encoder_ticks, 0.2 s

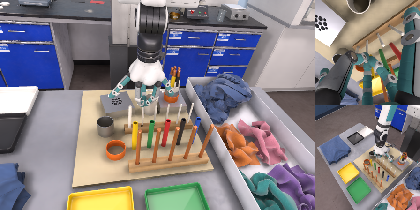R joints 7 42 117 0 21 -7, 504 -50 148, 0 0 -100, 100 0 0, 0, tips 0 -7 145, 98 -32 141, 4 5 146, -6 8 146, -99 -32 141. Torso joints 884. Camera 995 -156 548, -74 23 -63, 21 97 11
2122,2530,3380,2049,2282,1972,0,0,-7,145,98,-32,141,4,5,146,-6,8,146,-99,-32,141,884

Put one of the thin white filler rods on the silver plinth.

2127,2482,3405,2049,2305,1967,2,0,9,134,93,-30,144,-5,-8,135,4,-7,135,-97,-31,141,884
